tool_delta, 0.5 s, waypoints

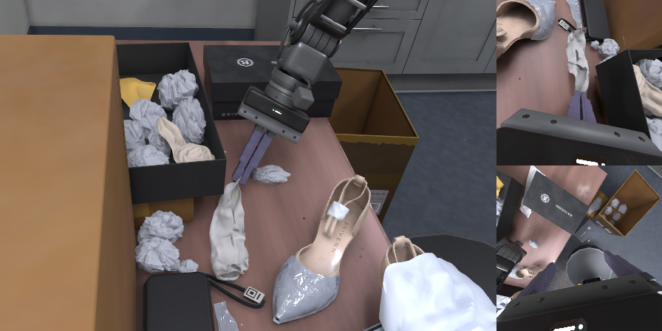R 301 224 859, 0 100 0, 57 0 82, 110. L 41 544 588, -38 85 -38, -92 -32 20, 2. Camera 600, 7 66 75, 100 -10 0

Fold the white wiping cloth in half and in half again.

R500500500500500500500 L538501489503468487498
